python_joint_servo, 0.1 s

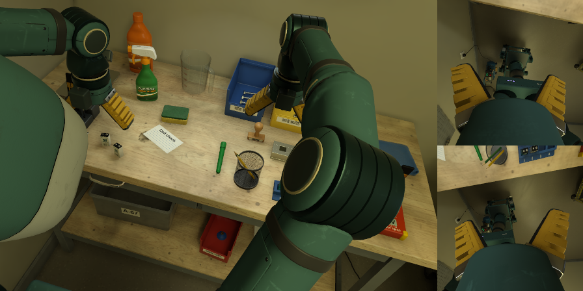R joints -2 20 6 82 -22 82 12, 551 -226 381, 0 0 -100, 0 -100 0, 87. L joints -16 8 2 108 -20 72 27, 446 141 352, 0 0 -100, 0 -100 0, 87. Torso joints 181. Camera -26 -190 851, 69 10 -71, 25 -96 11
right.servo_j([-0.040, 0.346, 0.109, 1.435, -0.387, 1.427, 0.213])
right.gripper.move(0.087)
left.servo_j([-0.287, 0.143, 0.040, 1.885, -0.355, 1.250, 0.463])
left.gripper.move(0.087)
torso.move(0.181)

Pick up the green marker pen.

right.servo_j([-0.039, 0.347, 0.109, 1.434, -0.387, 1.427, 0.213])
left.servo_j([-0.292, 0.185, 0.041, 1.861, -0.368, 1.221, 0.487])
left.gripper.move(0.084)
